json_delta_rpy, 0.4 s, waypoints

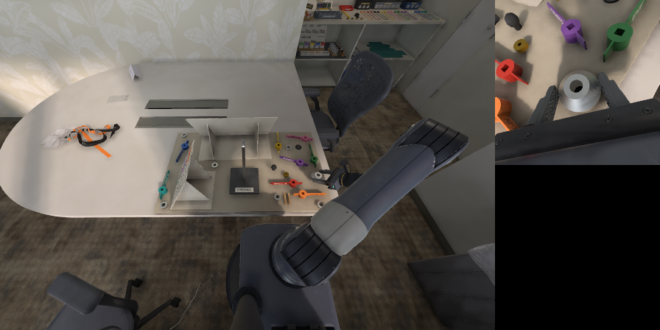R 445 -219 30, 52 56 -64, 73 -68 0, 62. Base. Head 0 56. Camera 12 152 779, 56 0 -83, 0 -100 0

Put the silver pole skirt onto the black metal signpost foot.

{"arm": {"position": {"x": 0.7, "y": -0.3, "z": 19.3}, "grip": 0.48}, "base": {"forward": 0.0, "left": -0.1, "turn_left": 0.0}}
